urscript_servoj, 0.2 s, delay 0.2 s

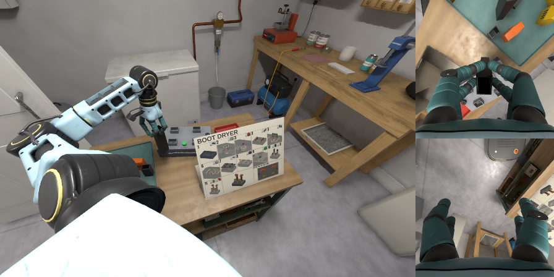R joints -11 131 25 120 -50 78 129, 382 -260 414, 0 0 -100, 0 100 0, 112, tips 19 -66 131, 19 66 131, -19 66 131, -19 -66 131. L joints -46 66 54 111 -102 110 100, 287 513 255, -15 -3 -99, -15 99 0, 2, tips 19 12 128, 19 -6 127, -19 -20 131, -19 19 131. Torso joints 807. Base. Head 42 48. Camera 111 54 705, 50 45 -74, 67 -74 0
servoj([-0.1902, 2.2919, 0.4375, 2.0891, -0.8676, 1.3689, 2.2501]) # right
rq_move(0) # right
set_thumb([0.019, -0.066, 0.131]) # right
set_index([0.019, 0.066, 0.131]) # right
set_middle([-0.019, 0.066, 0.131]) # right
set_ring([-0.019, -0.066, 0.131]) # right
servoj([-0.7974, 1.1574, 0.9467, 1.9317, -1.7727, 1.9123, 1.7505]) # left
rq_move(250) # left
set_thumb([0.019, 0.012, 0.128]) # left
set_index([0.019, -0.006, 0.127]) # left
set_middle([-0.019, -0.020, 0.131]) # left
set_ring([-0.019, 0.019, 0.131]) # left
set_torso([0.807])
set_base([0.000, 0.000, 0.0000])
set_head([0.7343, 0.8388])

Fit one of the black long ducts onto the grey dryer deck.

servoj([-0.7710, 1.3812, 0.8451, 1.6825, -1.7294, 1.7902, 1.3634]) # left
rq_move(251) # left
set_thumb([0.019, 0.013, 0.128]) # left
set_index([0.019, -0.006, 0.126]) # left
set_middle([-0.019, -0.006, 0.126]) # left
set_ring([-0.019, 0.005, 0.126]) # left
